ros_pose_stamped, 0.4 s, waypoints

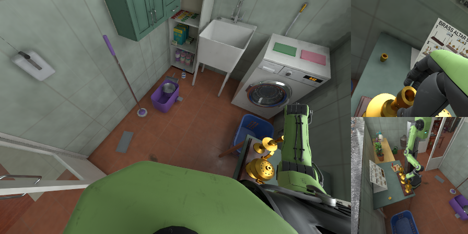R 428 -549 297, 4 0 -100, -57 -82 -2, 39, tips 15 20 124, 24 74 126, 6 73 125, -10 40 66. Base. Camera 114 12 932, 47 9 -88, 18 -98 0
pose: {position: {x: 0.4281, y: -0.5492, z: 0.2970}, orientation: {x: -0.953, y: 0.301, z: -0.017, w: 0.005}}
gripper: {position: 0.0387}
thumb: {thumb_x: 0.0147, thumb_y: 0.0198, thumb_z: 0.1240}
index: {index_x: 0.0239, index_y: 0.0736, index_z: 0.1255}
middle: {middle_x: 0.0064, middle_y: 0.0733, middle_z: 0.1250}
ring: {ring_x: -0.0101, ring_y: 0.0402, ring_z: 0.0656}
base: {forward: 0.0000, left: 0.0000, turn_left: 0.000}

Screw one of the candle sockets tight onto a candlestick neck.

pose: {position: {x: 0.4289, y: -0.5495, z: 0.2966}, orientation: {x: -0.997, y: 0.058, z: 0.046, w: -0.003}}
gripper: {position: 0.0373}
thumb: {thumb_x: 0.0148, thumb_y: 0.0219, thumb_z: 0.1240}
index: {index_x: 0.0239, index_y: 0.0711, index_z: 0.1255}
middle: {middle_x: 0.0061, middle_y: 0.0709, middle_z: 0.1251}
ring: {ring_x: -0.0098, ring_y: 0.0404, ring_z: 0.0659}
base: {forward: 0.0000, left: -0.0001, turn_left: 0.000}
